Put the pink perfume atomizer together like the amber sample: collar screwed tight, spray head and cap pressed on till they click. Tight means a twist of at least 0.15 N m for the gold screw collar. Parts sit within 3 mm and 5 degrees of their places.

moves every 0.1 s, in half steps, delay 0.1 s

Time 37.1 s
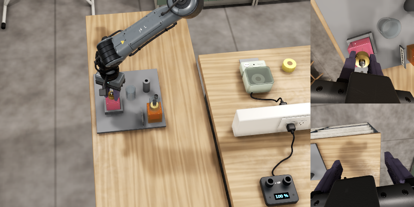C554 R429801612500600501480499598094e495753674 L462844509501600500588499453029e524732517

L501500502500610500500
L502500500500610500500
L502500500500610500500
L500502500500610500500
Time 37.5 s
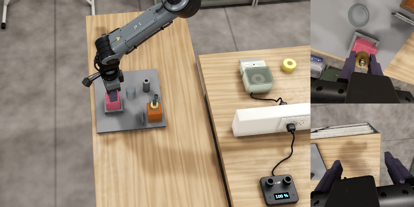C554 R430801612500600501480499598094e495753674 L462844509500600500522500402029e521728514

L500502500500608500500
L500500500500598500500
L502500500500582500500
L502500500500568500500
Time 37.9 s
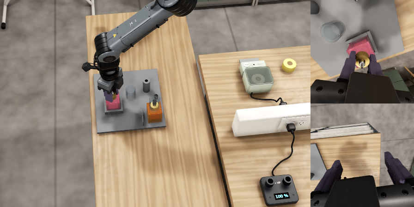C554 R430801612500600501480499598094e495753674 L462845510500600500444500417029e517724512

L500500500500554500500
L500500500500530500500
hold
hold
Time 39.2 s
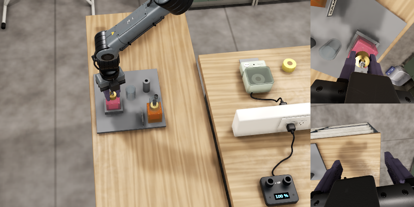C554 R430801612500600501480499598094e495753674 L463845511500600500410500457031e515721511

L500496500
L500474500
L506450501
L535440509500496500500
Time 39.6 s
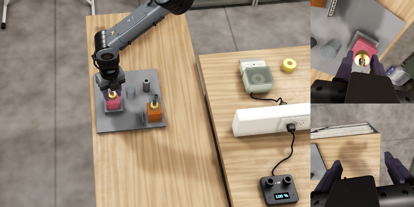C554 R430801612500600501480499598094e495753674 L463842511500600500409500457039e516720510

L572448518500494500494
L601478525500492500500
L612508530502492500500
L612534530502494500500
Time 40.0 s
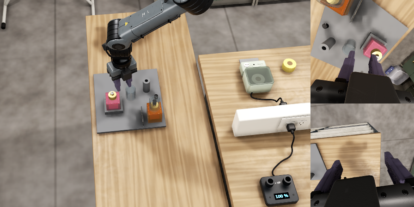C554 R430801611500600501480499598094e495753674 L473832513499600499411499455033e530711501

L605548526500494500500
L584552520500494500500
L563552513502494500500
L537546507
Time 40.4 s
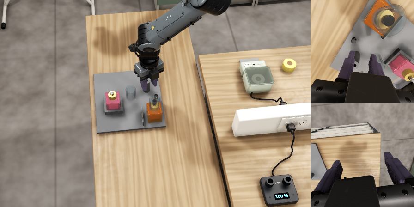C554 R430801612500600501480499598094e495753674 L499841520499600499414499450033e540711499

L520536503500498500500
L506520501
hold
hold
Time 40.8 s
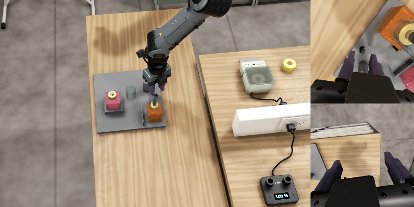C554 R430801612500600501480499598094e495753674 L504849521499600500415499448033e541715501

hold
L498516500
L498532500
L499540504
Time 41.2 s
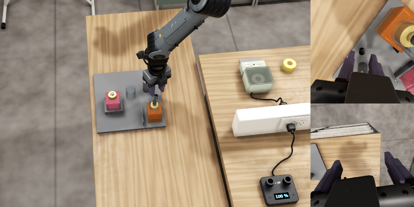C554 R430801611500600501480499598094e495753674 L504852520499600500415499448033e540716502

L498540500
L500530500
L500520500
hold
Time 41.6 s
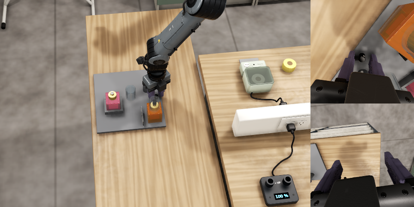C554 R430801612500600501480499598094e495753674 L504859521499600500415499448033e538722506

hold
hold
L502502500500500500467
hold
L500502500
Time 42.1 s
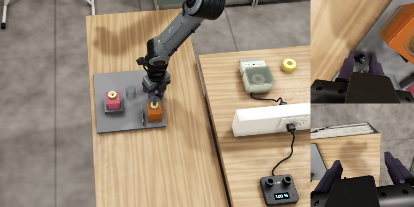C554 R430801612500600501480499598094e495753674 L504860521499600500415499448033e537723506

hold
hold
hold
hold
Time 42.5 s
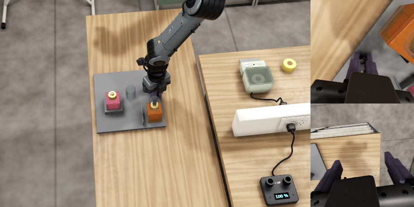C554 R430801612500600501480499598094e495753674 L504860521499600500415499448014e537723507

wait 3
L500476500
L496450499
L475428492
L449416488
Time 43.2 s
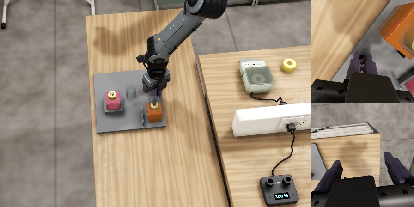C554 R430801612500600501480499598094e495753674 L504855521499600500415499448014e539719504

L424422481500500498500
L407436477
L396450479
L395460476
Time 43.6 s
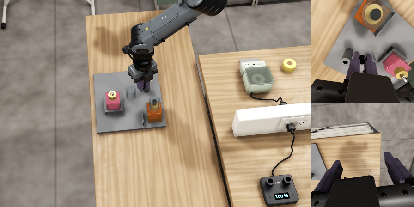C554 R430801611500600501480499598094e495753674 L489838517499600500415499448014e536711500

L402472478
L416484483
L443502490
L467514494
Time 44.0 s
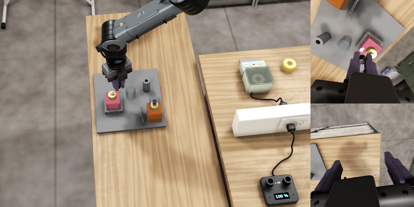C554 R429801612500600501480499598094e495753674 L467832512500600500415500448014e523713503

L484514496
hold
hold
hold
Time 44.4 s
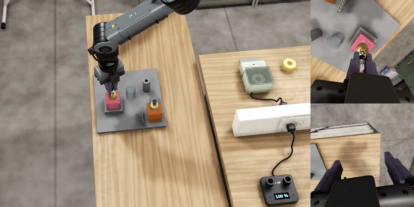C554 R430801612500600501480499598094e495753674 L463834511500600500415500448014e519716506

L502502499
L503506497
L503510495
L501510496
L500510498
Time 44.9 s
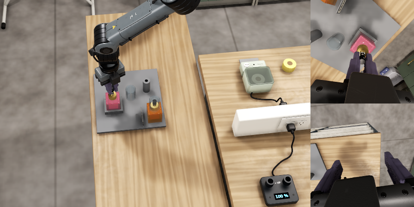C554 R430801612500600501480499598094e495753674 L463835510500600500415500448014e519716506

L500510500
L500512500
L500514498
L500516498
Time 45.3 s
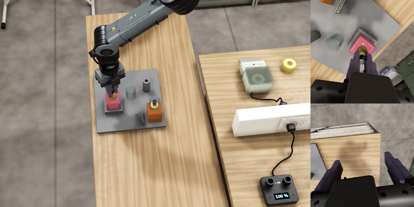C554 R430801611500600501480499598094e495753674 L463837510500600500415500448014e518717507

L500516498
L500500500500500500500
hold
hold
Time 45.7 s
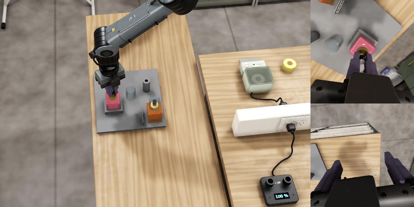C554 R430801612500600501480499598094e495753674 L463838510500600501415500448014e518718508

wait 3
L500498500
L500494500
hold
hold
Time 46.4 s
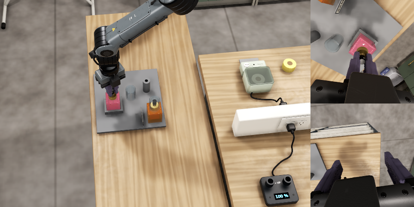C554 R430801612500600501480499598094e495753674 L463838510500600500415500448014e518718508

hold
L498500500
L498502500500500500515
L500502500500500500511
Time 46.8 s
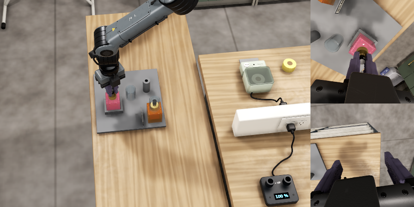C554 R430801612500600501480499598094e495753674 L463838510500600500415500448014e518717508

hold
hold
hold
L500500500
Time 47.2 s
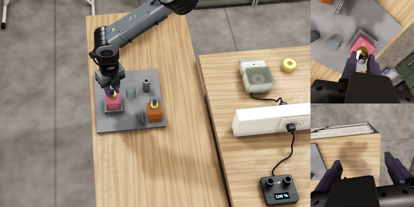C554 R430801612500600501480499598094e495753674 L463838510500600500415500448025e518718508

L500496500500500500532
L500480500
L505464503500496500500
L530458520500480500500
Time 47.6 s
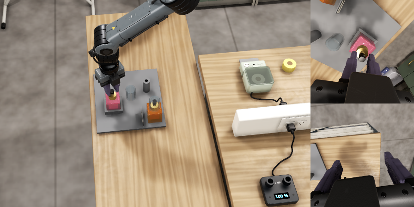C554 R430801612500600501480499598094e495753674 L463835510500600500415500448025e519717507

L555466536500462500500
L568496543500448500500
L561528544500444500500
L541548533502454500500
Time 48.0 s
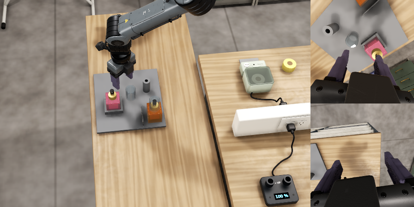C554 R430801611500600501480499598094e495753674 L474831518500600500435500424057e529712502

L522554518502470500500
L509544506500484500500
L503530505
L500516500
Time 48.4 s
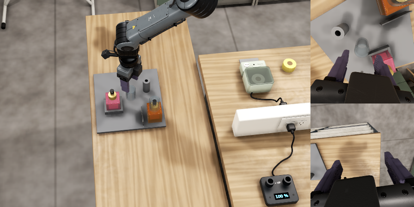C554 R430801612500600501480499598094e495753674 L479841521499600500452500412057e531718504

L500506500500500500500
hold
hold
L502516500
L501534502
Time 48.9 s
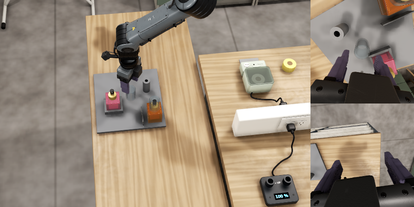C554 R430801612500600501480499598094e495753674 L479842522499600500452500412057e530719505

L501542504
L500538502
L498530500
L498520500
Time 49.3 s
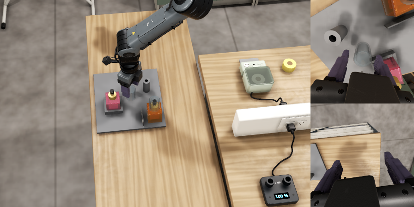C554 R430801612500600501480499598094e495753674 L479851522500600500452500412057e528724509

L498510500
hold
hold
L502500500500500500460
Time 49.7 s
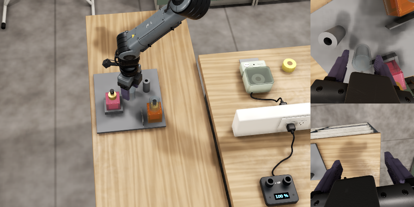C554 R430801612500600501480499598094e495753674 L479853522500600500452500412057e527726511

L502500500500500500460
L500500500500500500460
L500502500500500500460
L500500500500500500460
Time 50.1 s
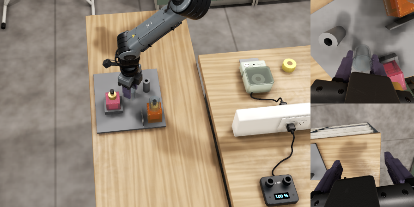C554 R430801612500600501480499598094e495753674 L479854522499600500452500412038e527726511

hold
hold
hold
L500468498
L499434496
